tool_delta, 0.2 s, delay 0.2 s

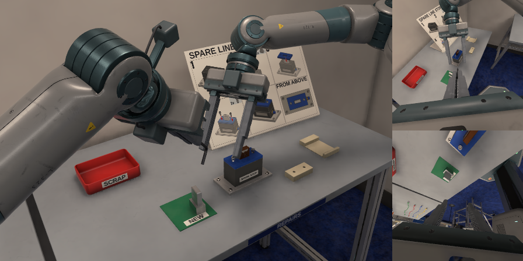R 28 408 639, -30 74 -61, 90 0 -44, 64. L -22 311 529, 29 71 64, 91 0 -41, 4. Base. Camera 586, -3 49 87, 100 5 0

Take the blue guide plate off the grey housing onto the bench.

R564498476516538524500 L438503425500500500496 B500500500
